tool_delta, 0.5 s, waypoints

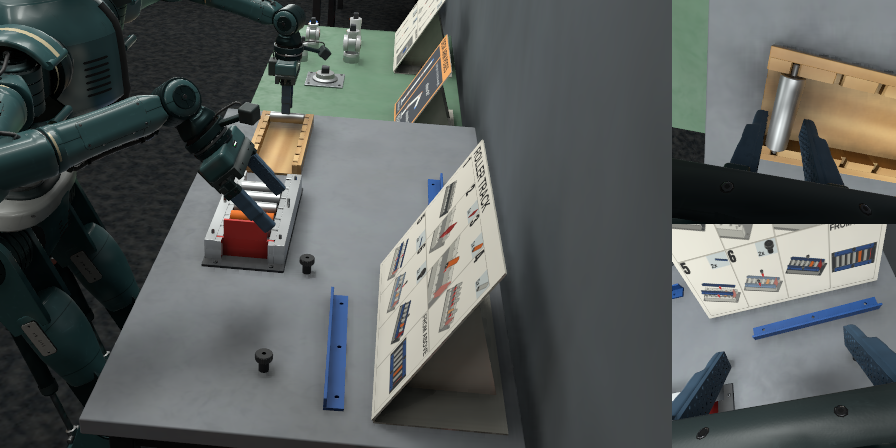R -64 641 1201, 68 73 -5, -7 -1 -100, 110. L -74 804 2006, 0 100 0, -8 0 -100, 32. Base. Camera 858, 3 49 87, 100 -5 0

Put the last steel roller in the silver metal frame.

L501501522500500500500 B500500500
